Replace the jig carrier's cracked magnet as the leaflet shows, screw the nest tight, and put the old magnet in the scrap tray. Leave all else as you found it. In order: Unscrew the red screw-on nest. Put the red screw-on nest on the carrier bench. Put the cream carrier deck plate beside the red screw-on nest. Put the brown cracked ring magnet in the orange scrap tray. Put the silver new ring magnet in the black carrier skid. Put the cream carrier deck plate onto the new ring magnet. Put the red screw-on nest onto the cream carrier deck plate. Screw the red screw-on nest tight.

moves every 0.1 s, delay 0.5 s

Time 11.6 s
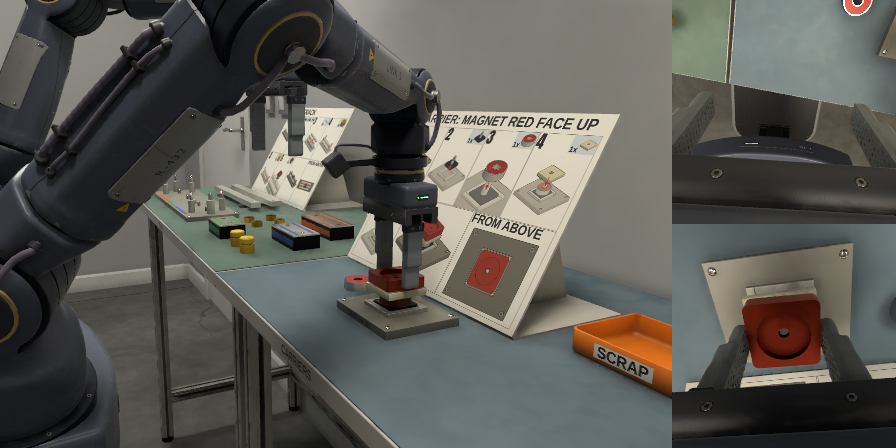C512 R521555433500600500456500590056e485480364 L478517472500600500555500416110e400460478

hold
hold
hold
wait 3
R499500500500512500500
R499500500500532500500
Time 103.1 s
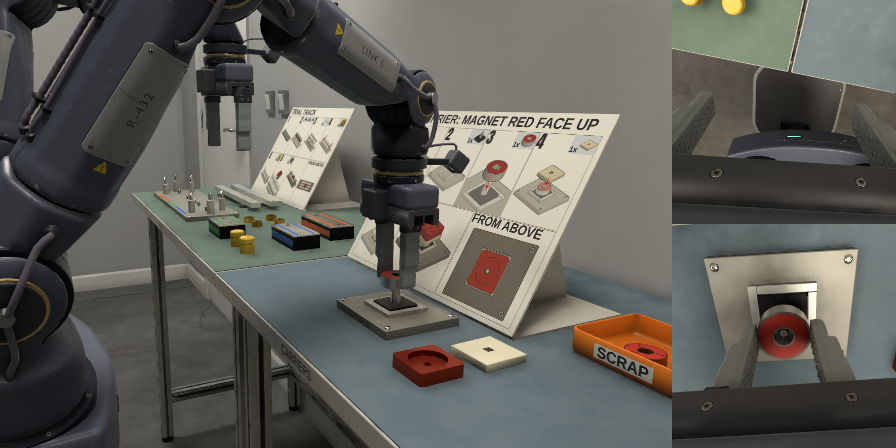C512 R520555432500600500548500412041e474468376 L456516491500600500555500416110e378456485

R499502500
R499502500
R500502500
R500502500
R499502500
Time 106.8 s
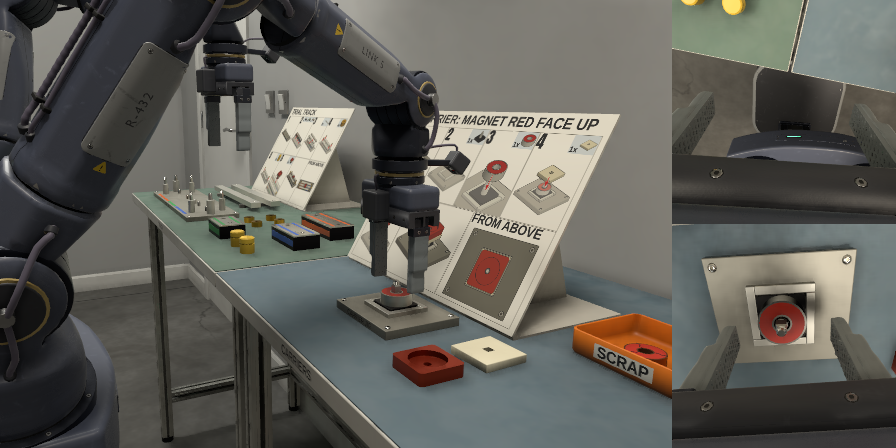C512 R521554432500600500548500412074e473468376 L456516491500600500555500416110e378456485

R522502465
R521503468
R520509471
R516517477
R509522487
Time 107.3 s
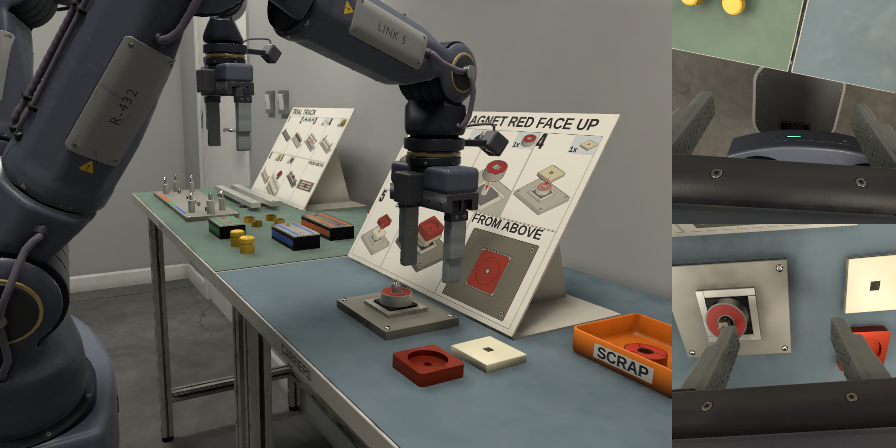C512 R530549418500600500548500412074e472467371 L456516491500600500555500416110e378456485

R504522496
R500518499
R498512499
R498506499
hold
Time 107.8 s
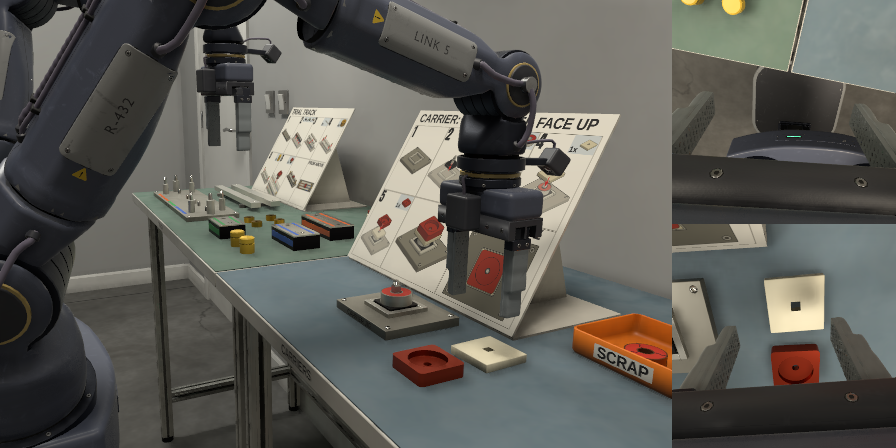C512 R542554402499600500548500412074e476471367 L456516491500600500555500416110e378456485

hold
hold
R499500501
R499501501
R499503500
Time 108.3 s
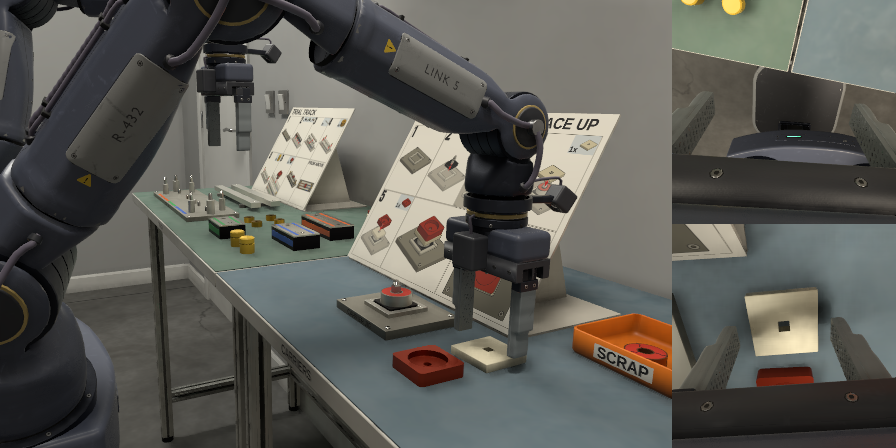C512 R543562400500600500548500412074e479473367 L456516491500600500555500416110e378456485

R499503500
R498503500
R498503500
R498503500
R499502500
R499501500
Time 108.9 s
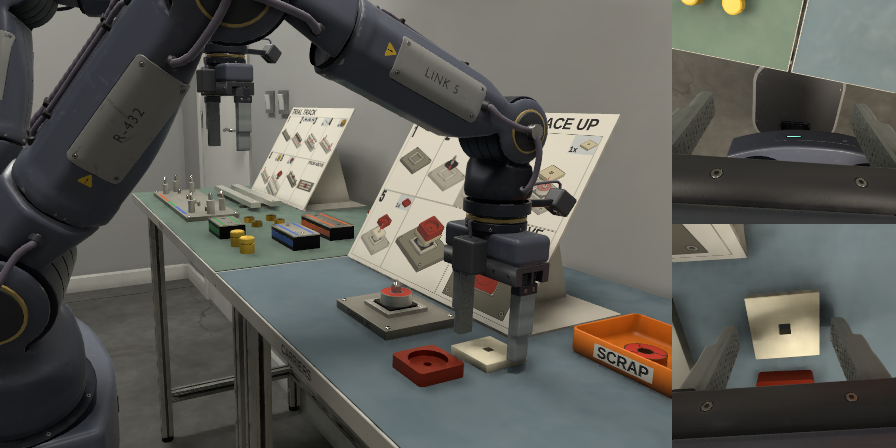C512 R543564401500600500548500412074e479473367 L456516491500600500555500416110e378456485

hold
hold
hold
R499499500500500500495
hold
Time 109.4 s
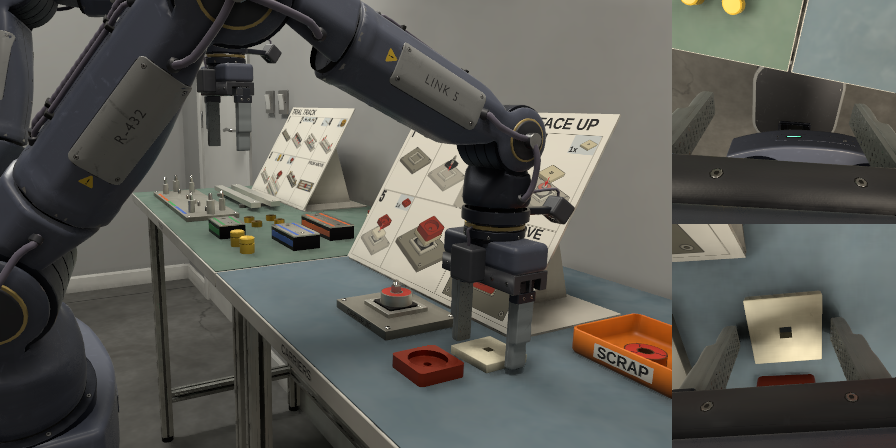C512 R543566401500600500548500412074e480474367 L456516491500600500555500416110e378456485

R499499500500500500495
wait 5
R499499500501500500495
hold
R499499500500500499495
hold
R499499500500500500495
hold
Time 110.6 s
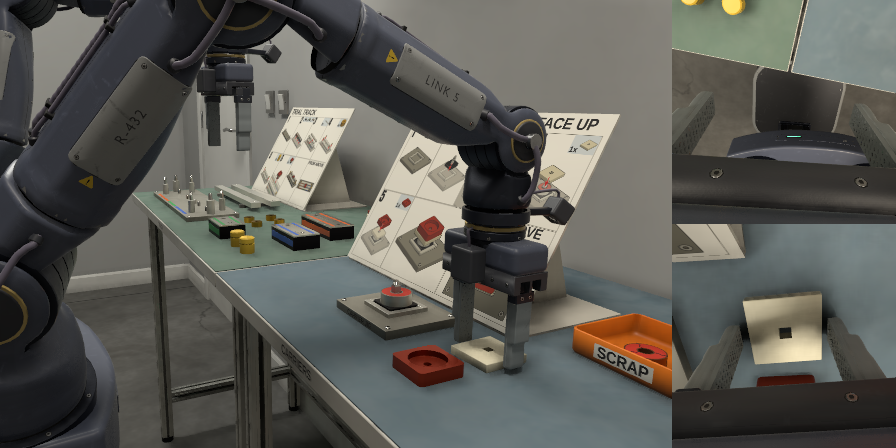C512 R543566401500600500548500412069e480474367 L456516491500600500555500416110e378456485

R499499500500500500495
hold
R499499500500500500495
hold
R499499500500500500495
hold
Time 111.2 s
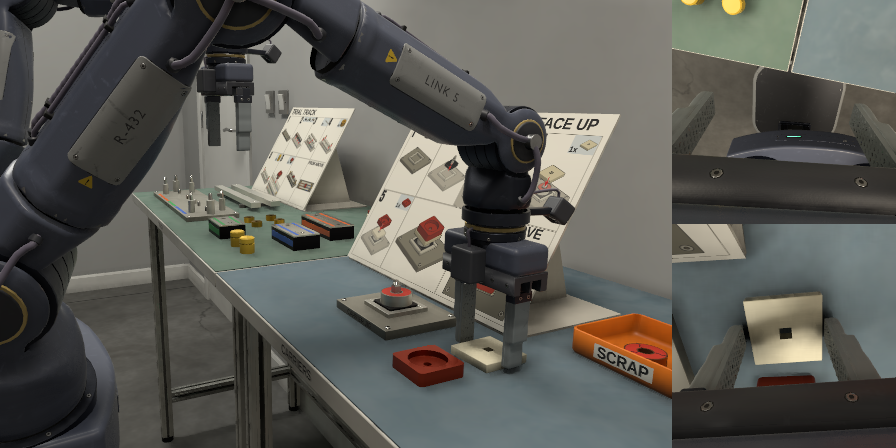C512 R543566401500600501548501412064e480474367 L456516491500600500555500416110e378456485

hold
hold
R499499499500500500495
R499499499500500500504
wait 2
R499496500
R499492500
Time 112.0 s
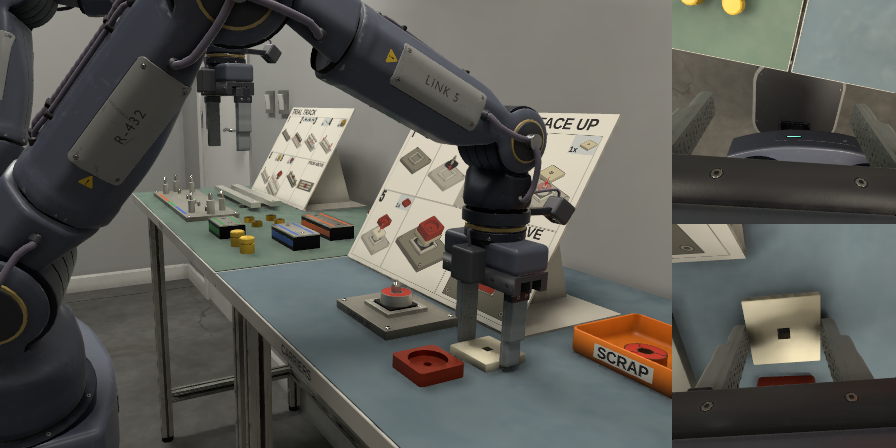C512 R543566401500600501548501412057e480474367 L456516491500600500555500416110e378456485

R499487501
R498485501
R498483500
R499481501
R497478503
R494477506
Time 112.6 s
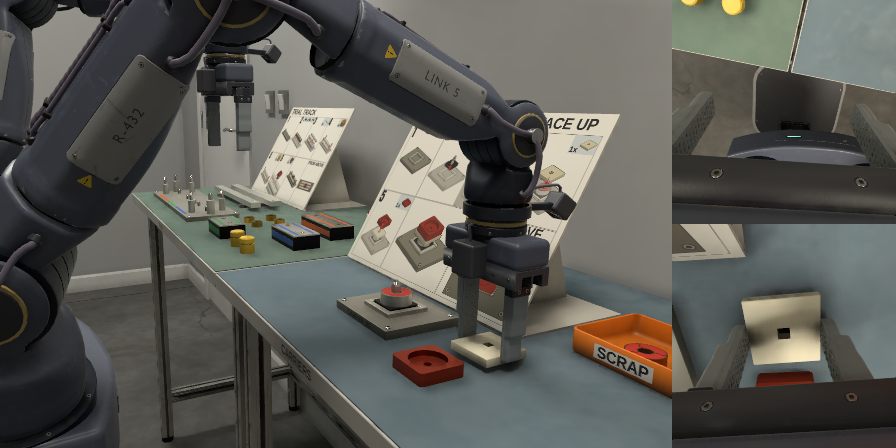C512 R543564400500600501548501412057e479474367 L456516491500600500555500416110e378456485

R490481512
R488486518500501500500
R485491522
R482496524
R481498525
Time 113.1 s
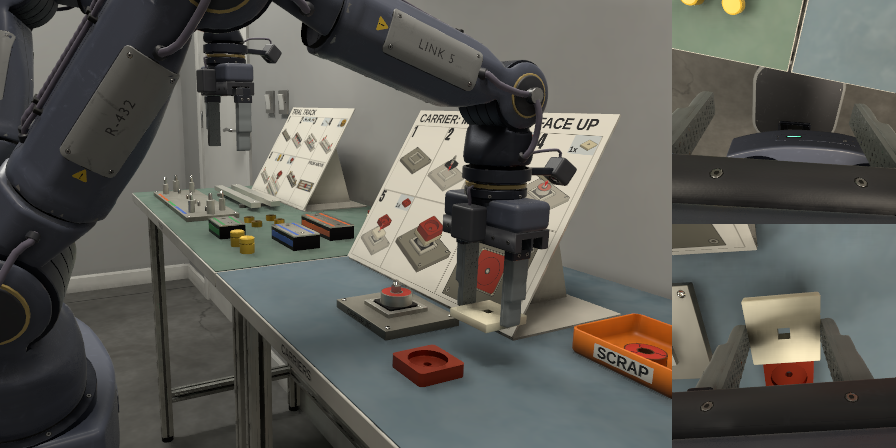C512 R542554401500600501548501412057e476471367 L456516491500600500555500416110e378456485

R483498524
R483498523500501500500e500499504
R482499523
R483500520
R484499518
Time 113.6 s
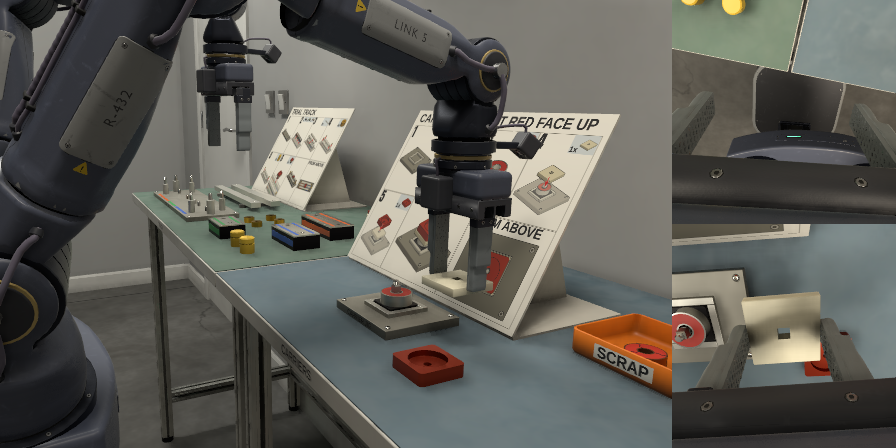C512 R535549412500600501547501412057e473468369 L456516491500600500555500416110e378456485

R486500517
R489501516
R491503513
R492504510
R495505506
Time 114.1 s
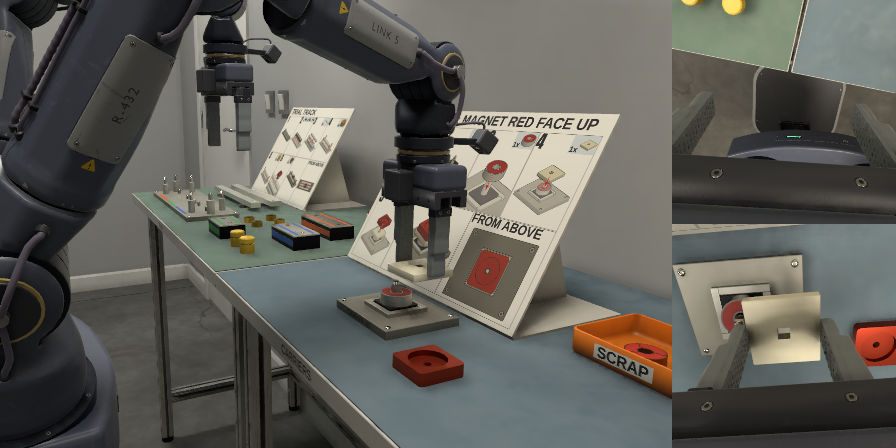C512 R526548424500600500546500411057e472467372 L456516491500600500555500416110e378456485

R497505502500501500500
R499503500
hold
hold
hold
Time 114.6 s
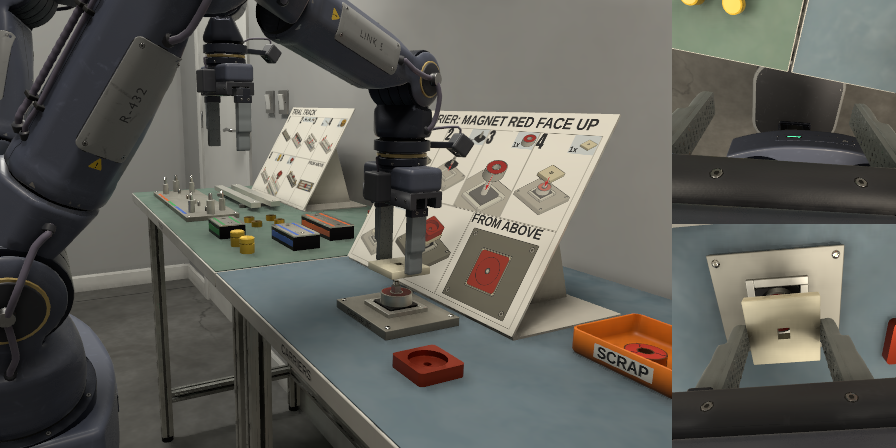C512 R521550432500600500546501411057e472467375 L456516491500600500555500416110e378456485

R498500501
R498502502
R499503502
R499503501
R499501501
hold
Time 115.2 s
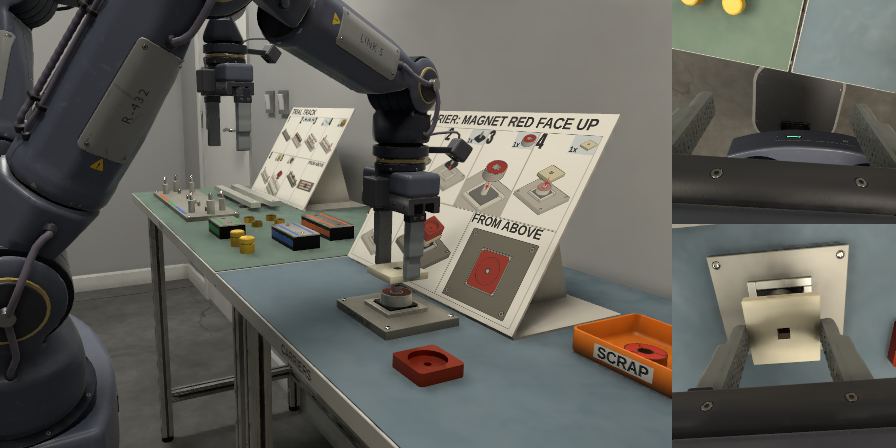C512 R521552432500600500546501411057e472467376 L456516491500600500555500416110e378456485

hold
hold
R499500499
R500501499
R500502500
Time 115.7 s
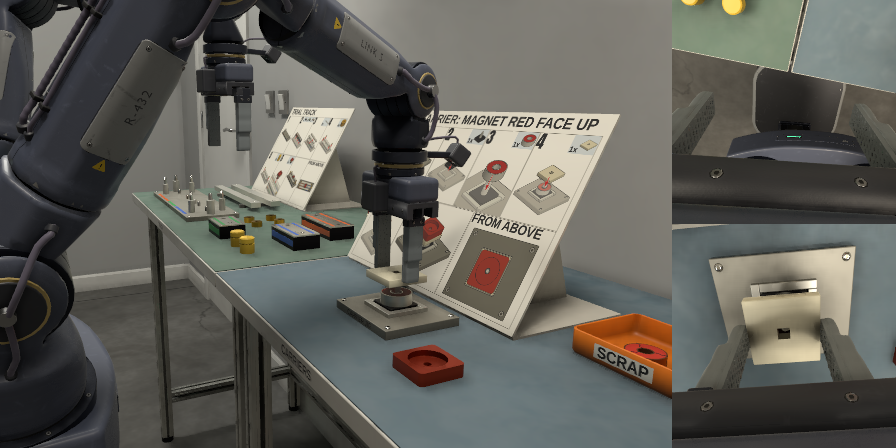C512 R520553433500600500546501411057e473467376 L456516491500600500555500416110e378456485

R499502500
R499502500500500499500
R499502500
R499502500
hold
R499499500
R499499500
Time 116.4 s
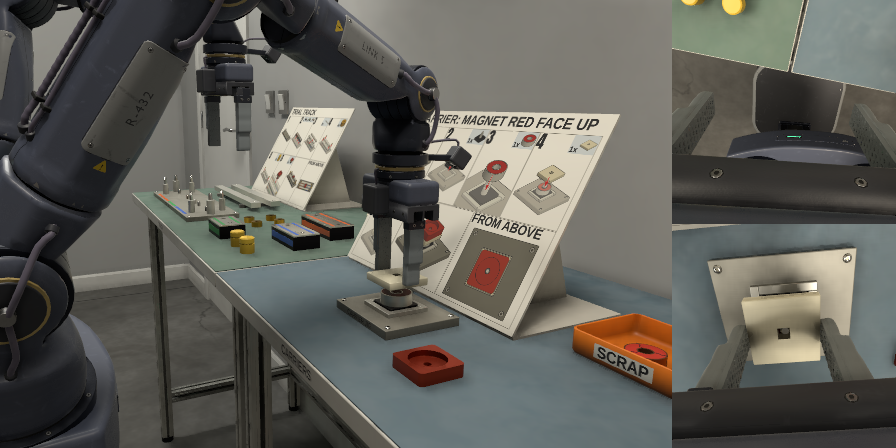C512 R521554433499600500546501411057e473468377 L456516491500600500555500416110e378456485

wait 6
R500498499
hold
R499499500
hold
hold
hold
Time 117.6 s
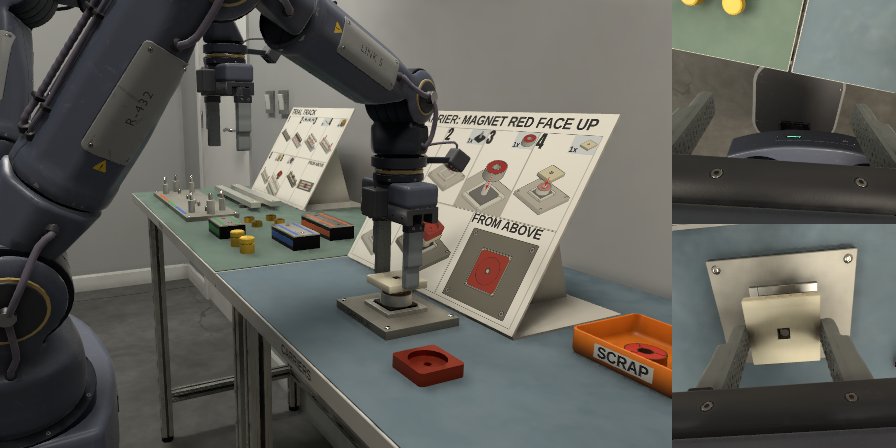C512 R520555433500600500546500411057e473468377 L456516491500600500555500416110e378456485

R499500499
R499501499
R499502499
R499502500
R499502500
R499502500
hold
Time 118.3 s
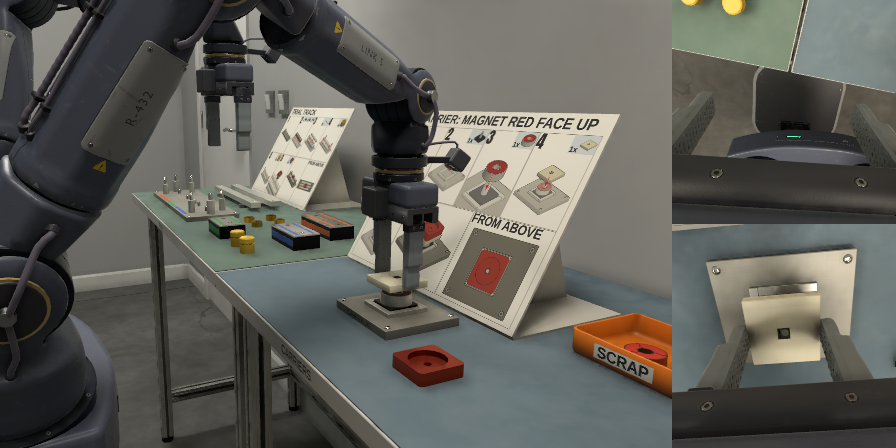C512 R521555433500600500546500411057e473468377 L456516491500600500555500416110e378456485

R499501500
R498502500
R498502500
R499502500
R499499500
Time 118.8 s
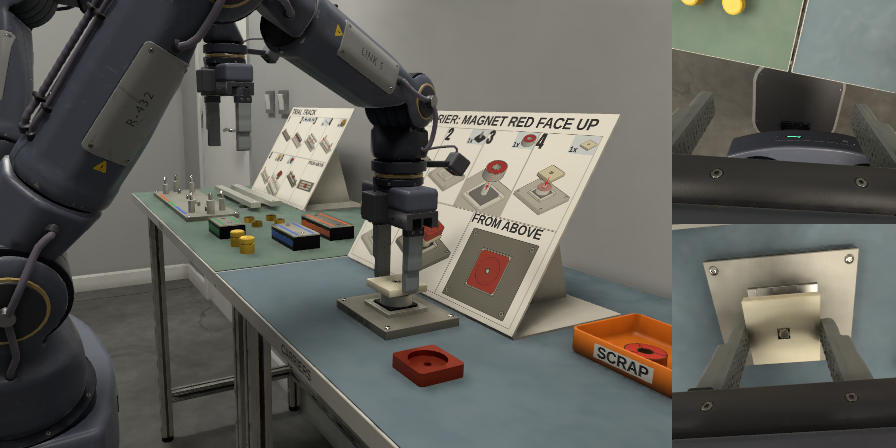C512 R520556433500600500546500411057e474468377 L456516491500600500555500416110e378456485

hold
hold
hold
hold
hold
R498499500500500500527
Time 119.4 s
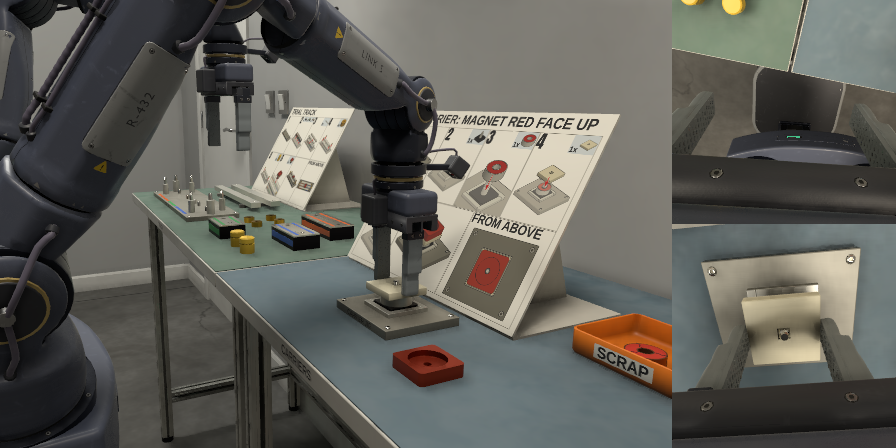C512 R520557433500600500546500411057e474468377 L456516491500600500555500416110e378456485

hold
hold
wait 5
R500496500
R500492500
R500490500
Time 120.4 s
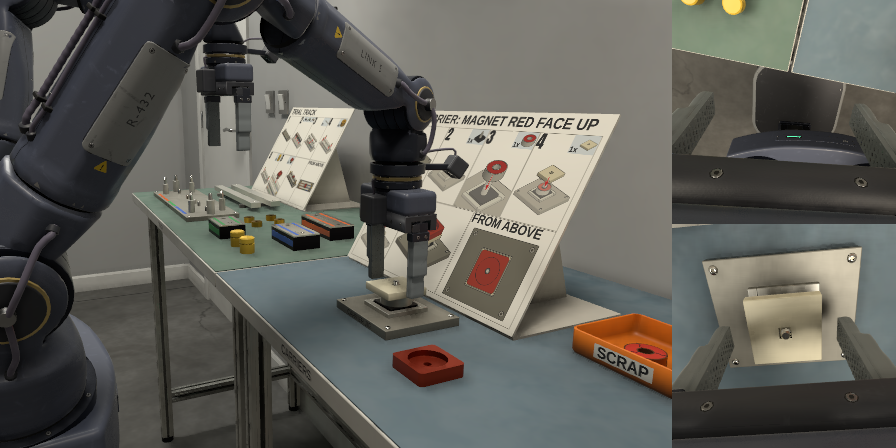C512 R520557433500600500546500411084e474468377 L456516491500600500555500416110e378456485

R499491499
R499493499500499500500
R499494500500497500500
R499494500500495500500
R499492499500494500500
R500491497500492500500
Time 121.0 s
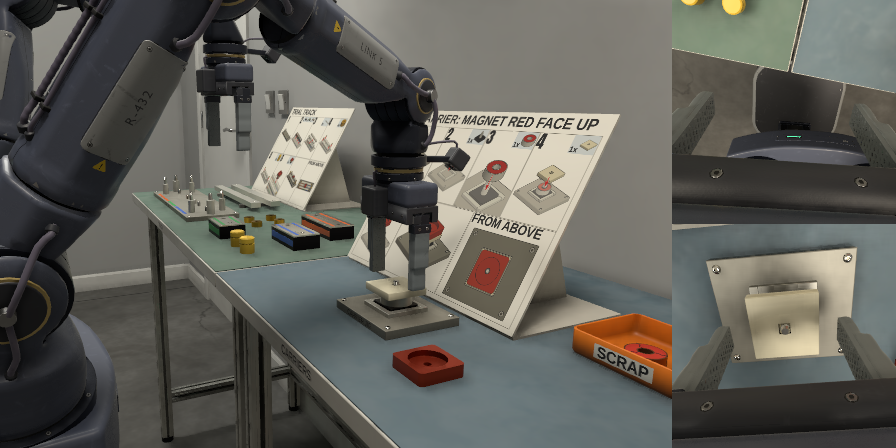C512 R520554433500600500546500411084e473468377 L456516491500600500555500416110e378456485

R500491494500491500500
R501493490500490500500
R502496487500488500500
R501498485500487500500
R499498484500487500500
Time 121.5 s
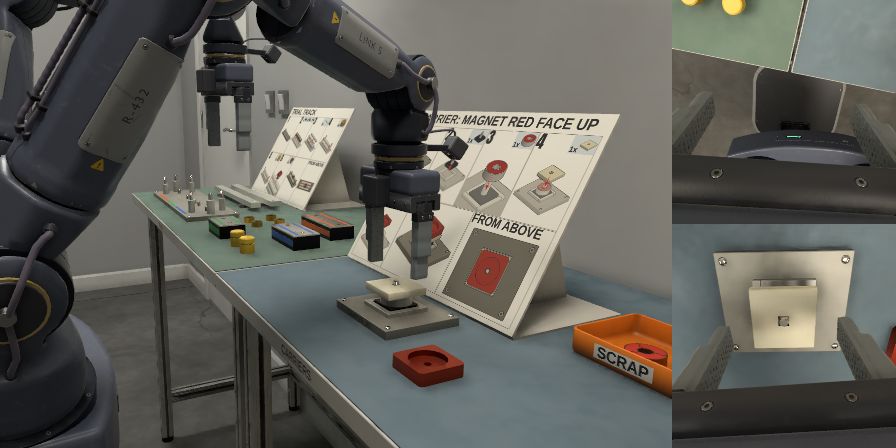C512 R520551432500600500553500415084e472467376 L456516491500600500555500416110e378456485

R499499484500486500500
R499500484500485500500
R501500482500484500500
R501500481500484500500
R502500480500484500500
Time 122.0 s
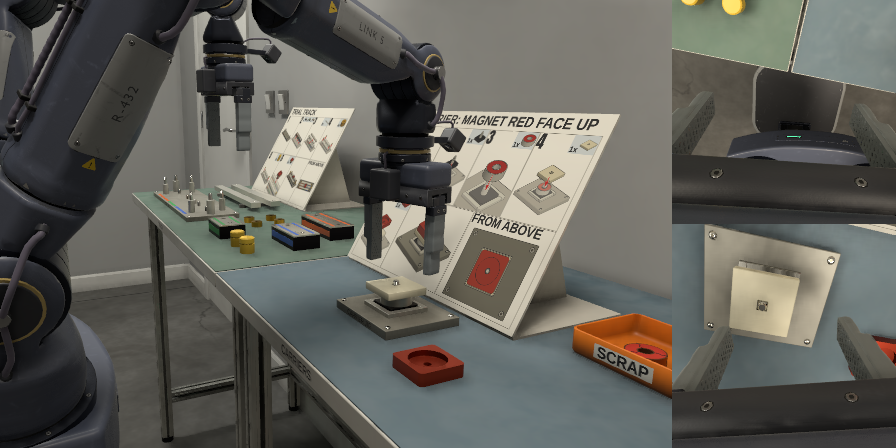C512 R521548426500600500570500429084e471466372 L456516491500600500555500416110e378456485

R502499480500484499500
R501500480500483499500
R500500480499483500500
R501500480499484500500
R501500480500483500500
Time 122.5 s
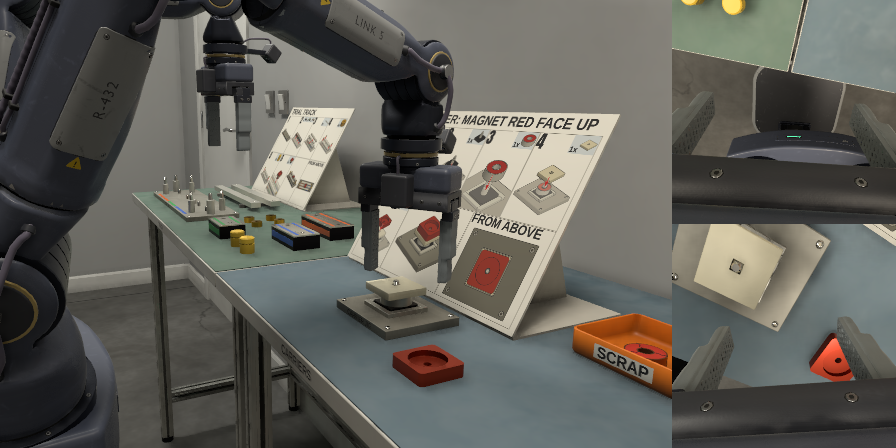C512 R522549417500600501588501452084e468465366 L456516491500600500555500416110e378456485

R501501480500484500500
R501501480500484500500
R500502481500484500500
R500503483500485500500
R500506485500486499500
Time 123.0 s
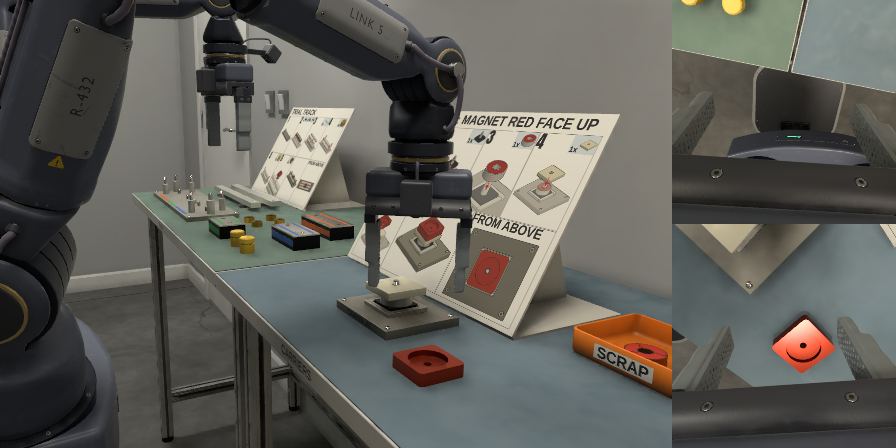C512 R524549405500600500598500482084e465464361 L456516491500600500555500416110e378456485

R500509487500486499500
R500511491500487500500
R499512495499489500500
R499512498499489500500
R499510500500490500500
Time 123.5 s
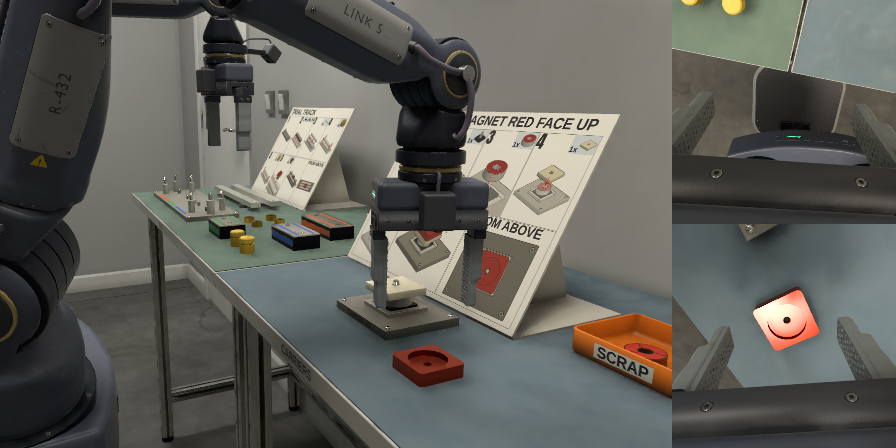C512 R525551395500600501599500513084e462464357 L456516491500600500555500416110e378456485

R500509500500492500500
R500507500500493500500
R499505500500495500500
R499504500500496499500
hold
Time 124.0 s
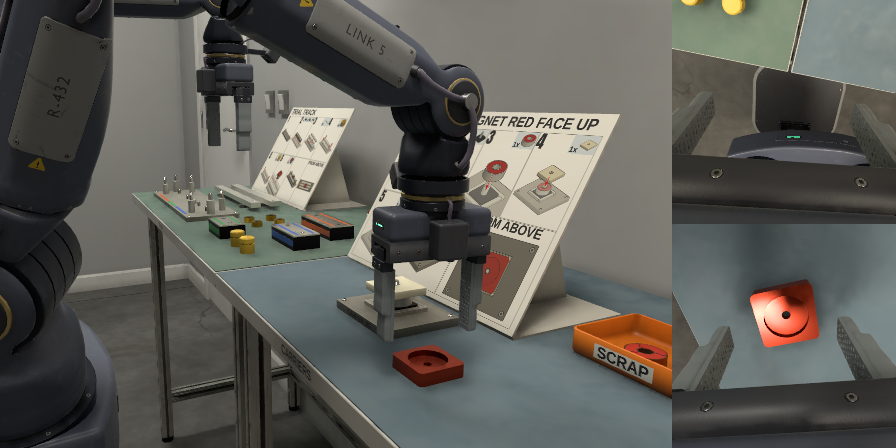C512 R525557392500600500594500535084e463465356 L456516491500600500555500416110e378456485

hold
hold
R499501500500500500495
R499503500
R499505500500500500495
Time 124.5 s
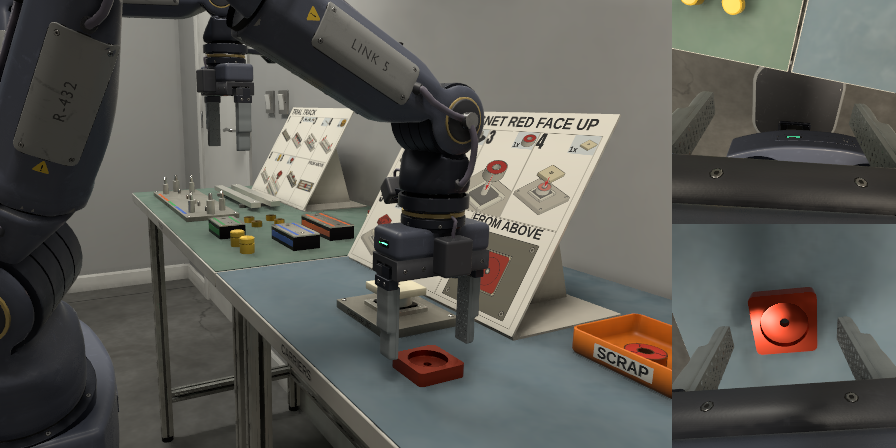C512 R525561392500600500589500545084e465466356 L456516491500600500555500416110e378456485

R499506499
R499507499500500500495
R499507500
R499506500500500500495
R499505500
hold
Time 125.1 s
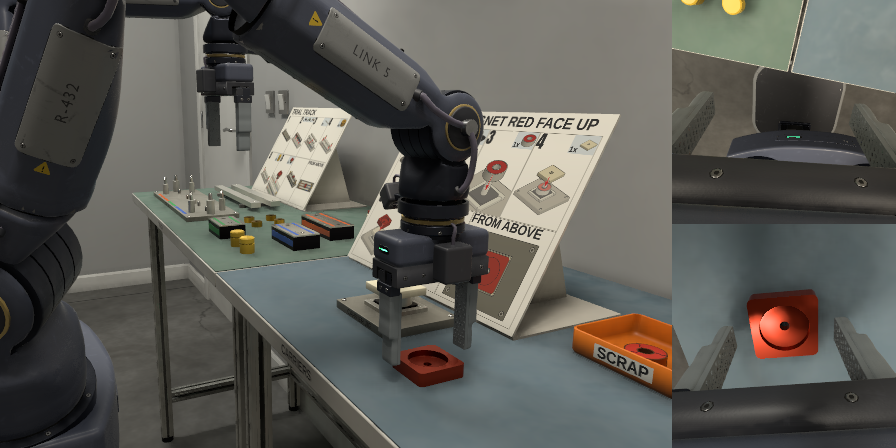C512 R525563392500600500589500545079e466466356 L456516491500600500555500416110e378456485

hold
hold
R499499500500500500497
R499499500500500500497
hold
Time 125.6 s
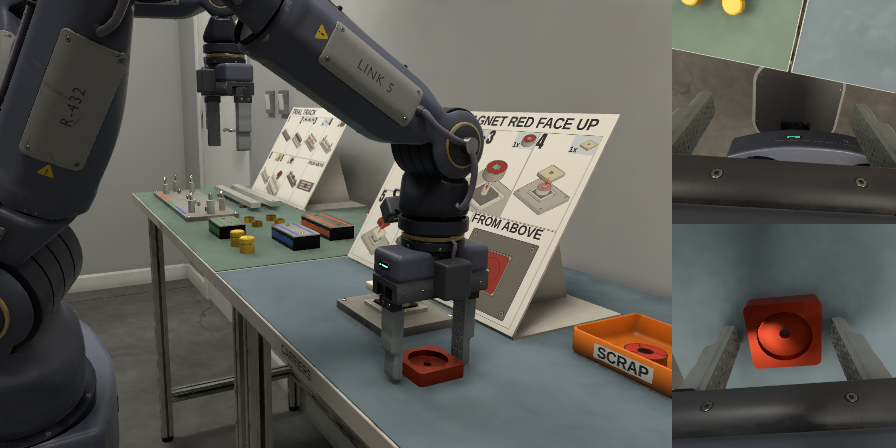C512 R525566392500600500589500545074e468467356 L456516491500600500555500416110e378456485

hold
R499499500500500500494
R499499500500500500494
R499499500500500500494
R499499500500500500494
R499499500500500500494
R499499500500500499494
R499499500500500499494
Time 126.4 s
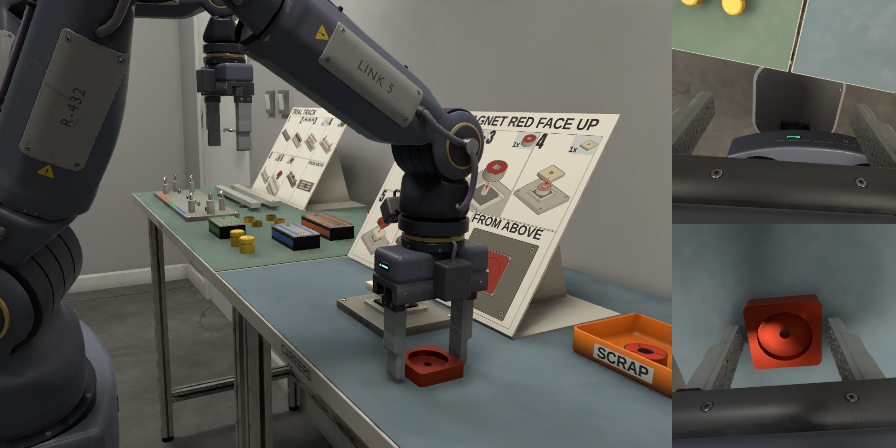C512 R525566392500600500589500545068e468467356 L456516491500600500555500416110e378456485

hold
R499500500500500500494
hold
hold
R499498500500499500500
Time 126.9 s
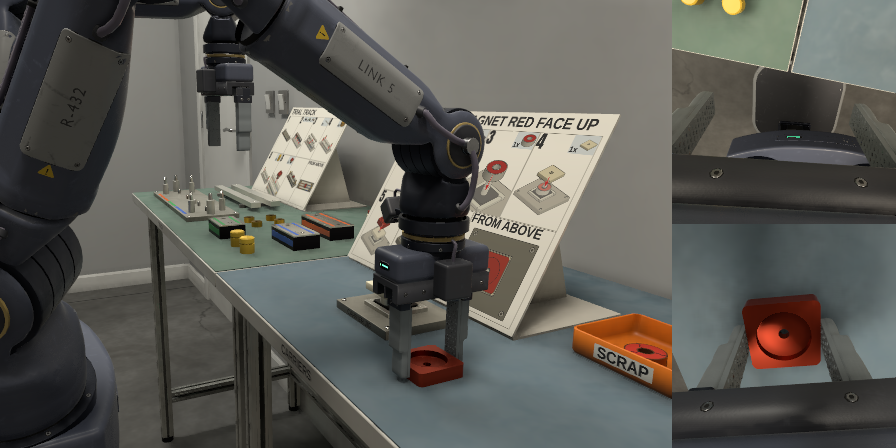C512 R525566392500600500589500545056e468467356 L456516491500600500555500416110e378456485

R499496500500497500500
R499492499500495500500
R499489499500494500500
R500488500500492499500
R500487500500491500500
R499485501500490500500
R499484501500488500500
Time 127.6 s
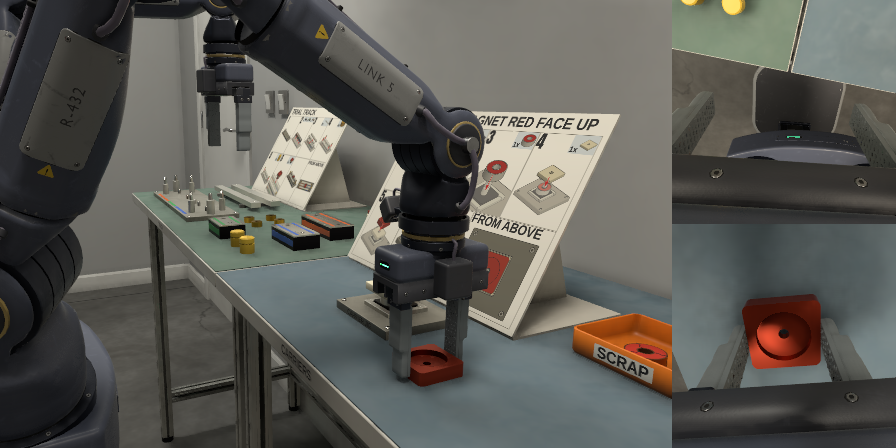C512 R525566392500600500588500547056e468467356 L456516491500600500555500416110e378456485

R499483502500487500500
R499482504500487500500
R499484508500486500500
R499485512500485500500
R498488516500484500500
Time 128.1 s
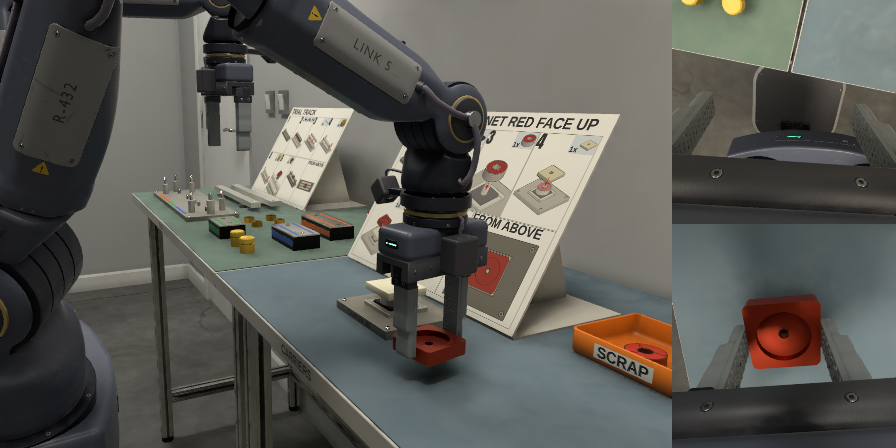C512 R525560392500600500580500560056e465466356 L456516491500600500555500416110e378456485

R496492519500484500500
R496496520500484500500
R496498521501484500500
R497498521501483499500
R497498521500483499500e511506503
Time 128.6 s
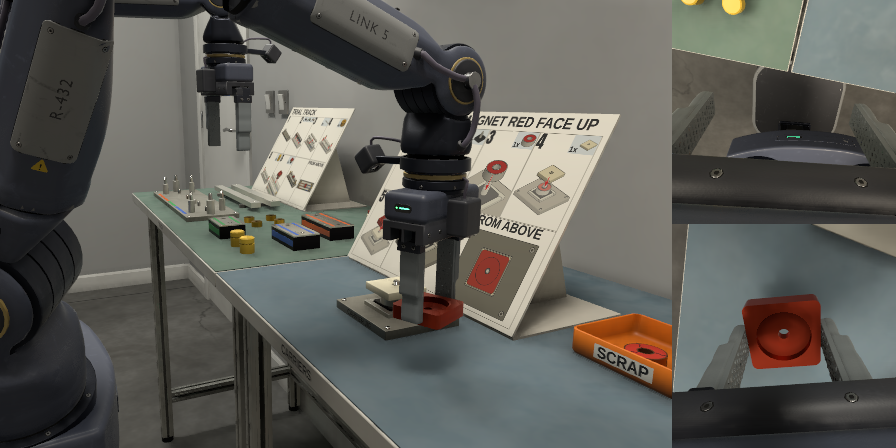C512 R525551395500600500561500579056e463465356 L456516491500600500555500416110e378456485

R497498521500483500500
R498498521500484500500
R497498522500483500500
R497499522500484500500
R497499520500485500500
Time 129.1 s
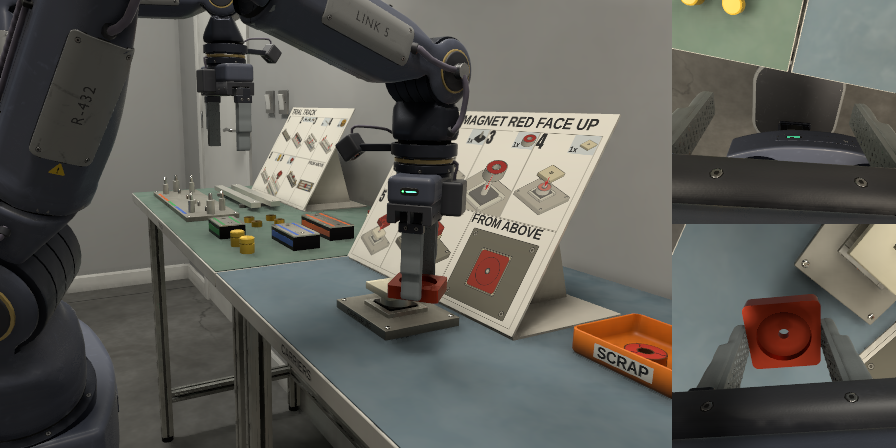C512 R524549406500600500533500594056e467466358 L456516491500600500555500416110e378456485

R496499520501485500500
R497499518501485499500
R498500516500486499500
R498500515500487500500
R498500514500488500500
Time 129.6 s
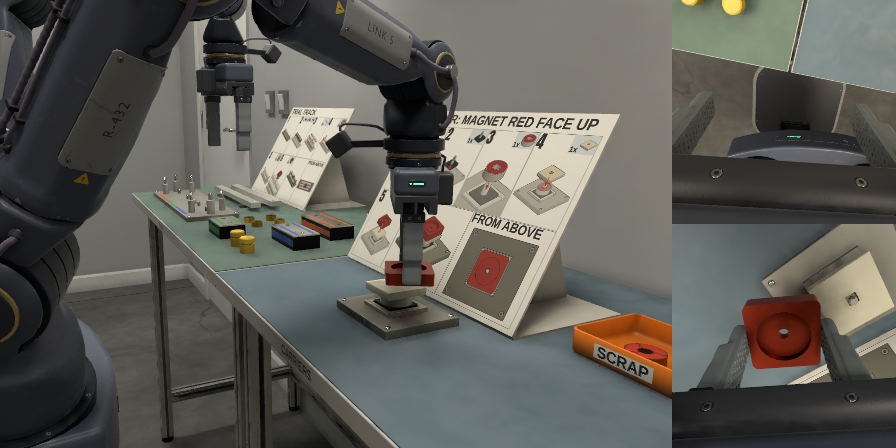C512 R523549418500600500502500600056e473469361 L456516491500600500555500416110e378456485

R498500513500490500500
R497502511500491500500
R497504507500492500500
R498505504500493500500
R499505502500494500500
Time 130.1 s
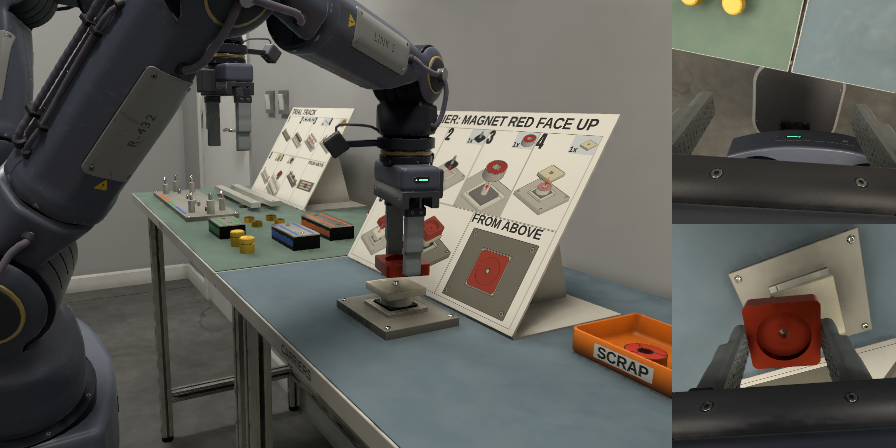C512 R522549428500600500475500597056e478472365 L456516491500600500555500416110e378456485

R499504501500496500500
hold
hold
hold
R499500499
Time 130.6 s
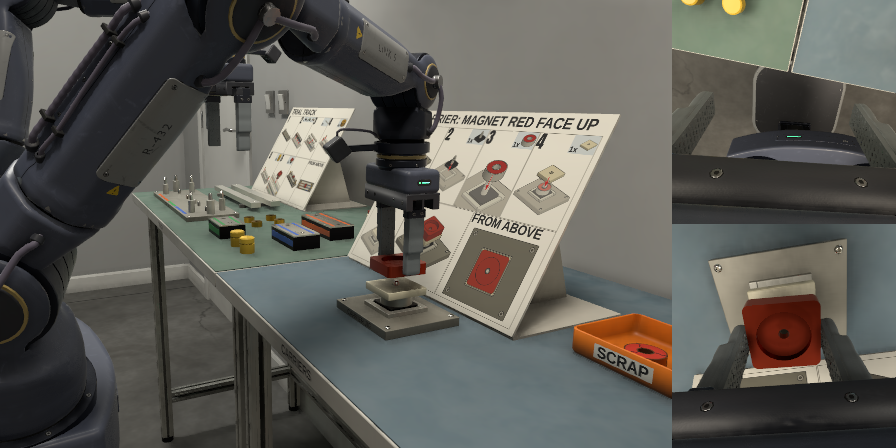C512 R521551433500600500459500591056e481474368 L456516491500600500555500416110e378456485

R498501499
R498501499
R499501499500499499500
hold
R499499500500500500500
hold
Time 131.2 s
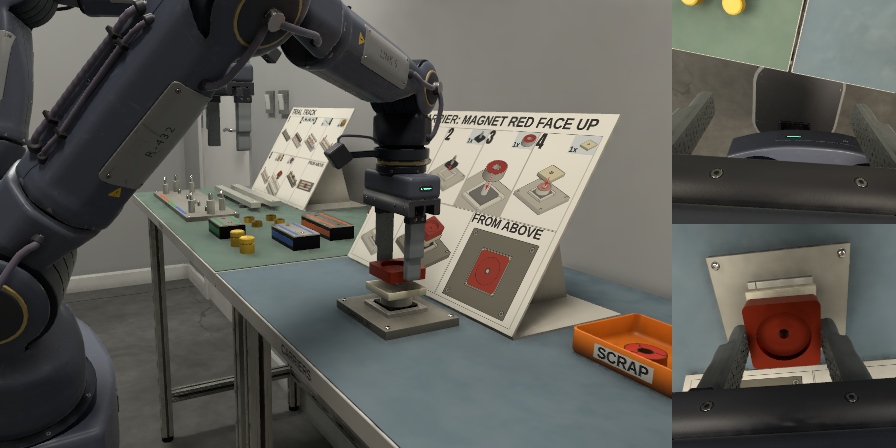C512 R521553433500600500456500590056e481475368 L456516491500600500555500416110e378456485

hold
hold
R499500499
hold
R499501500
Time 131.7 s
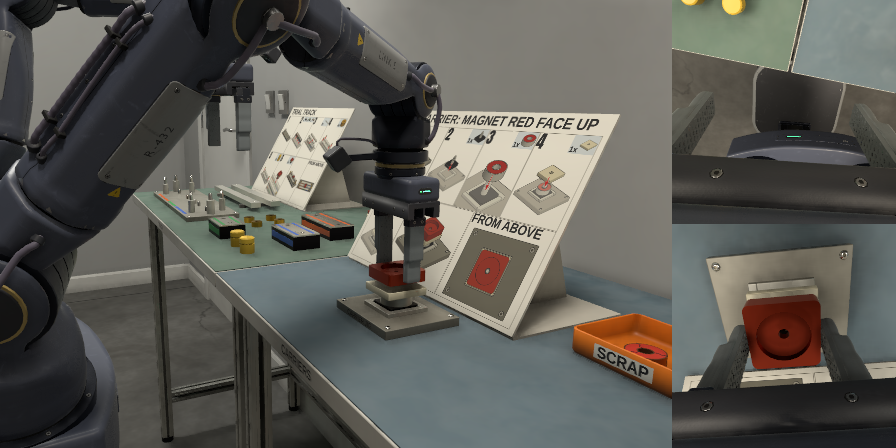C512 R521553433500600500455500589056e481475368 L456516491500600500555500416110e378456485

hold
R498501500
R498501499
R499501499
R499501499
R499502499
R499499500
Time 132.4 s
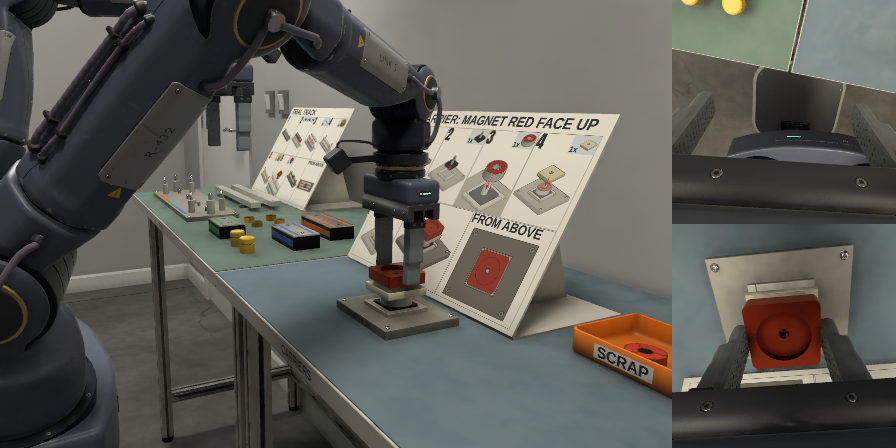C512 R521554433500600500455500589056e481475368 L456516491500600500555500416110e378456485

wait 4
R499499499
hold
R499500499
R499500499500505500500
R499500499500522500500
R499500499500538500500
R498500499500543500500
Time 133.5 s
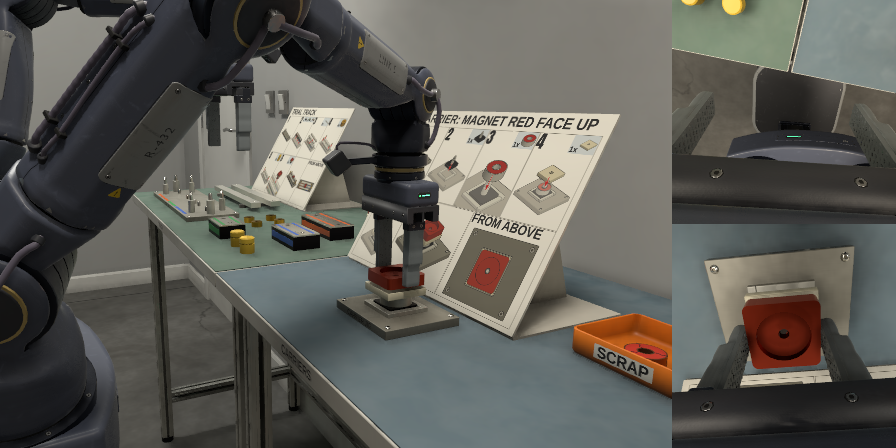C512 R521554433500600500455500589056e481475368 L456516491500600500555500416110e378456485

R498500500500545500500
R498500500500544500500
R498501500500544500500
R499501500500544500500
R499501500500544500500
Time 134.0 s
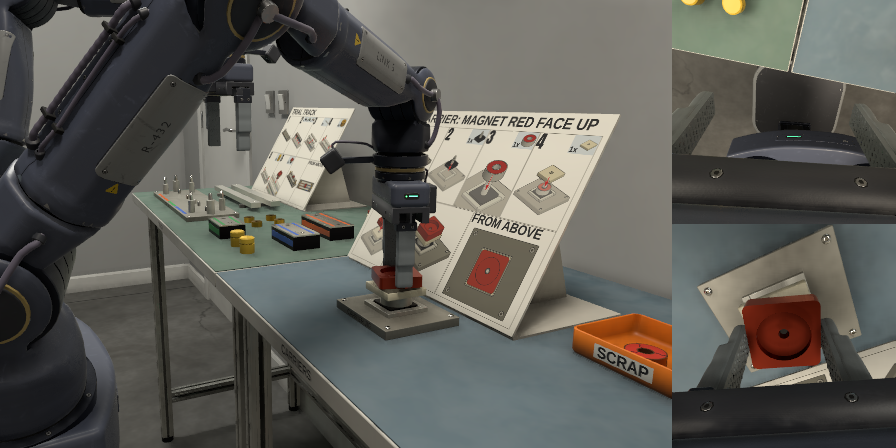C512 R521554432500600500493500600056e480474369 L456516491500600500555500416110e378456485

R499500501500543500500
R499500501500543500500
R498500501500545500500
R498500501500544499500
R499500500500543500500
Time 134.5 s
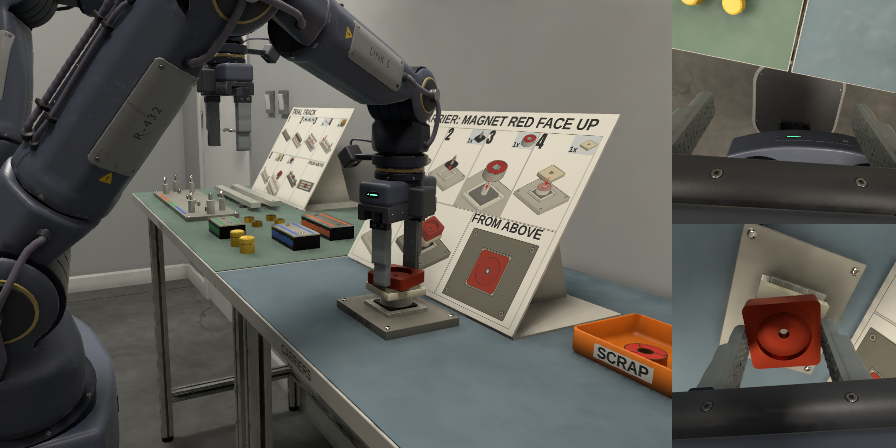C512 R521554432500600500570500571056e477471372 L456516491500600500555500416110e378456485

R499500500501545500500
R499500500500544500500
R499501500500544500500
R499501500500544500500
R499501500500545500500
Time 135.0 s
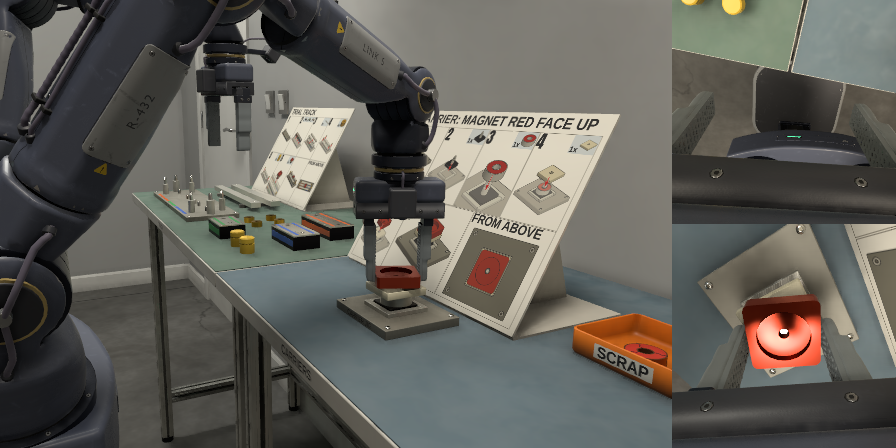C512 R521554432500600500600500496056e474468375 L456516491500600500555500416110e378456485

R500501500500544500500
R500501499500543500500e499499504
R500501499500544500500
R500502499500544500500
R500502499500544500500
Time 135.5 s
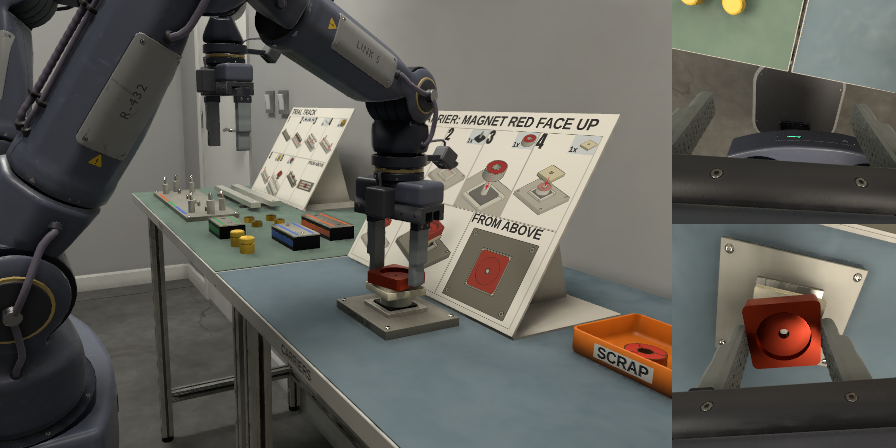C512 R520555432500600500563500422056e471466379 L456516491500600500555500416110e378456485

R499502499500544500500
R499501499500544500500
R499501499500545500500
R499501499500545500500
R499501499500539500500
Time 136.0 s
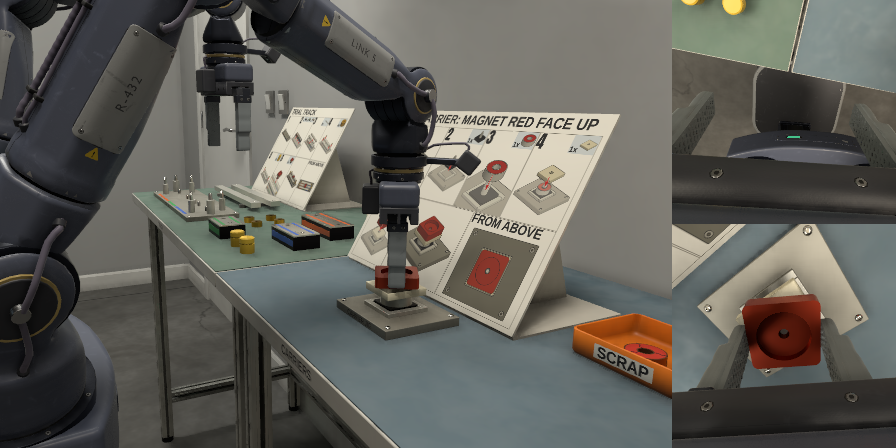C512 R520555433500600501485501401056e469465381 L456516491500600500555500416110e378456485

R499501499500521500500
R499501499500506500500
hold
hold
hold
